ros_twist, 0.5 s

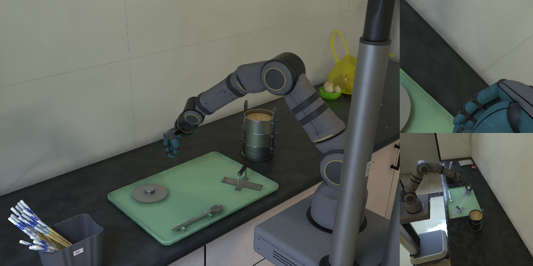R 593 120 110, 1 1 -100, 100 -8 1, 0, tips 14 35 101, 19 45 103, 5 45 102. Base. Camera -483 913 819, 69 -58 -43, -65 -76 -1

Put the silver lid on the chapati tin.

twist: {linear: {x: 0.004, y: 0.058, z: -0.025}, angular: {x: 0.00, y: 0.00, z: 0.00}}
gripper: {position: 0.001}
thumb: {thumb_x: -0.001, thumb_y: -0.002, thumb_z: 0.004}
index: {index_x: 0.001, index_y: 0.001, index_z: 0.002}
middle: {middle_x: 0.000, middle_y: 0.002, middle_z: 0.003}
cmd_vel: {linear: {x: 0.000, y: 0.000}, angular: {z: 0.000}}
